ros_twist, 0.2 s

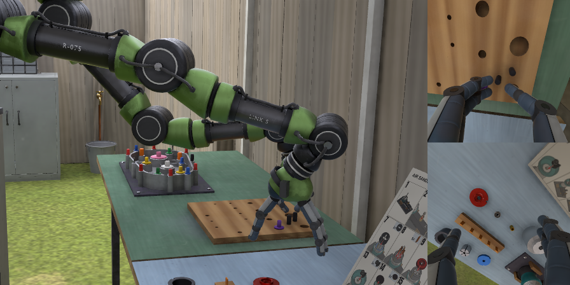R 708 -237 133, 0 -1 -100, 94 -34 0, 126, tips 0 -75 146, 12 74 147, -12 74 147. L 728 195 70, -9 -2 -100, 94 34 -9, 20, tips 0 19 145, 12 -18 147, -12 -18 146. Base. Camera 668 -1392 567, -10 97 -20, 99 11 3

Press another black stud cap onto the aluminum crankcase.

right_twist: {linear: {x: 0.000, y: 0.000, z: 0.000}, angular: {x: 0.00, y: 0.00, z: 0.00}}
right_gripper: {position: 0.126}
right_thumb: {thumb_x: 0.000, thumb_y: 0.000, thumb_z: 0.000}
right_index: {index_x: 0.000, index_y: 0.000, index_z: 0.000}
right_middle: {middle_x: 0.000, middle_y: 0.000, middle_z: 0.000}
left_twist: {linear: {x: 0.003, y: 0.002, z: -0.015}, angular: {x: 0.00, y: 0.00, z: 0.00}}
left_gripper: {position: 0.019}
left_thumb: {thumb_x: 0.000, thumb_y: 0.000, thumb_z: 0.000}
left_index: {index_x: 0.000, index_y: 0.000, index_z: 0.000}
left_middle: {middle_x: 0.000, middle_y: 0.000, middle_z: 0.000}
cmd_vel: {linear: {x: 0.000, y: 0.000}, angular: {z: 0.00}}
